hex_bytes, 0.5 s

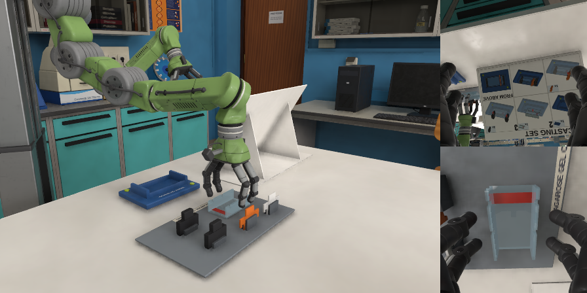R 23 351 791, 0 100 0, -77 0 63, 82, tips 18 -49 146, 18 49 147, -18 49 147, -18 -49 147. L -117 168 1349, 37 85 -38, 78 -7 62, 126, tips 18 74 147, 18 -74 147, -18 -74 147, -18 74 147. Base. Camera 1297, 0 28 96, 100 0 0

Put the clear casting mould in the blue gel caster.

7F37FF852800800800594800800800800800800800800800800800800800800800800800800000800800800800800800800800800800800800800800800
